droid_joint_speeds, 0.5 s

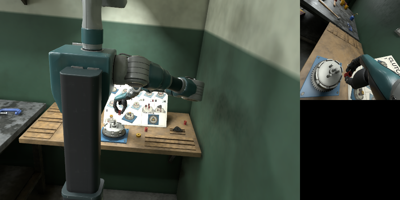R joints 56 54 -80 111 70 -40 -15, 471 -67 147, 10 3 -99, 36 93 6, 11, tips 15 34 124, 24 59 125, 6 60 125, -10 43 56, -22 42 51. Torso joints 841. Base. Camera -794 -204 757, 92 -3 -38, 1 -100 9

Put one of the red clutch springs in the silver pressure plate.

[0.06, -0.22, -0.12, -0.26, 0.31, -0.14, -0.44, 1.00, 0.000, -0.003, 0.001, 0.000, 0.000, 0.000, 0.000, 0.000, 0.000, 0.000, 0.000, 0.000, 0.000, 0.000, 0.000, 0.001, 0.000, 0.000, 0.000]
